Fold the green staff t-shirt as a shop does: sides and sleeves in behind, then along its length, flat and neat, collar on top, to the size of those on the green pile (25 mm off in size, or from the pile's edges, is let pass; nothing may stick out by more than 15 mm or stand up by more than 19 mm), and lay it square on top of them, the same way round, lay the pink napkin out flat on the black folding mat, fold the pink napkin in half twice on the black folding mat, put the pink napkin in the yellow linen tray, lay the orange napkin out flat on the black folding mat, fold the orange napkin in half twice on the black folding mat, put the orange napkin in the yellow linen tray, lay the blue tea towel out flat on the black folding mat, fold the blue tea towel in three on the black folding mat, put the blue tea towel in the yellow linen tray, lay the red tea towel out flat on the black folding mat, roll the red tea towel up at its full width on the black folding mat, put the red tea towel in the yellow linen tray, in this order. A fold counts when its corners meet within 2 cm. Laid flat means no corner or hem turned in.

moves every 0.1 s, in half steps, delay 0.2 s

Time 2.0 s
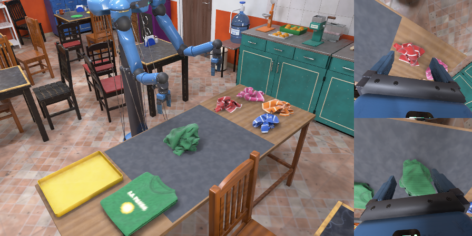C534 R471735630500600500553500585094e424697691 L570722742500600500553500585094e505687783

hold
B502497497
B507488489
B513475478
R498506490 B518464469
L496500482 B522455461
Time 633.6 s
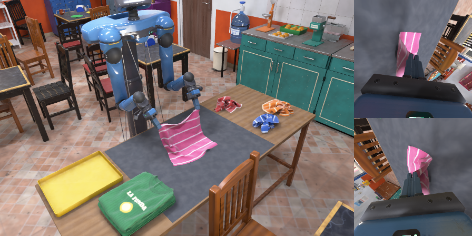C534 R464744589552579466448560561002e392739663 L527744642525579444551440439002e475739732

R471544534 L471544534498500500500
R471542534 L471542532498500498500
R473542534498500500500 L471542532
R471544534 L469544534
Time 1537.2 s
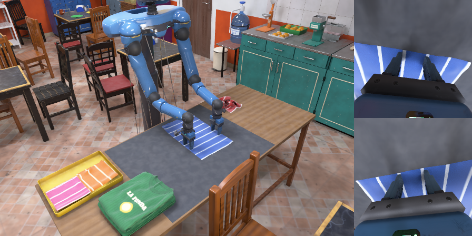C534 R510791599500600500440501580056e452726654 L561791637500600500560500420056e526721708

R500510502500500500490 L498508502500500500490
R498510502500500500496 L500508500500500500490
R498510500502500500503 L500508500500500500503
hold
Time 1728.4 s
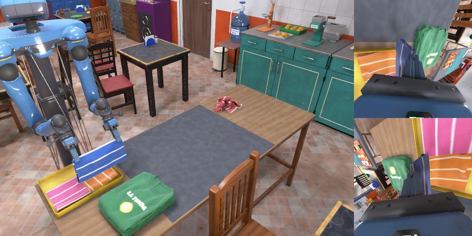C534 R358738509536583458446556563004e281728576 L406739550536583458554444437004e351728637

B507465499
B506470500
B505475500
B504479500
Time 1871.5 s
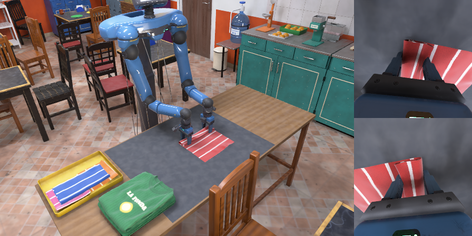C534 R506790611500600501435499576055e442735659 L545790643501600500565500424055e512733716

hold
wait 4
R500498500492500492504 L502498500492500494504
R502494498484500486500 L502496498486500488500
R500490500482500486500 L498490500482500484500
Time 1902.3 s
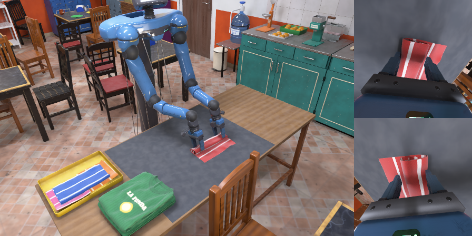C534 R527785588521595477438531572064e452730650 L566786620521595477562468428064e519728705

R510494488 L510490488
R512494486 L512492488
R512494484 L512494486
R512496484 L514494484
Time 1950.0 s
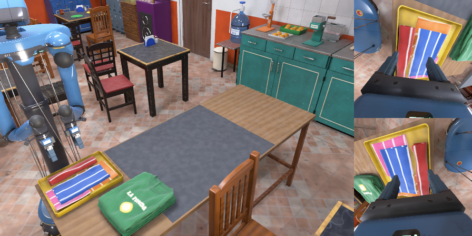C534 R314752534520595477438531572074e238736573 L344752560520595477562469428074e319736642

hold
hold
hold
hold
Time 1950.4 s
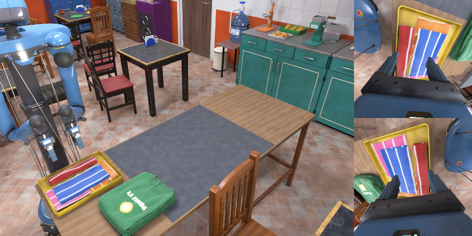C534 R314752534520595477438531572074e238736573 L344752560520595477562469428074e319736642

hold
hold
hold
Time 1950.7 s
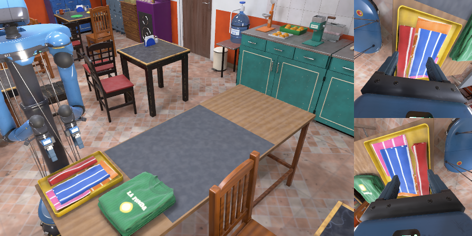C534 R314752534520595477438531572074e238736573 L344752560520595477562469428074e319736642

hold
hold
hold
hold
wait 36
done
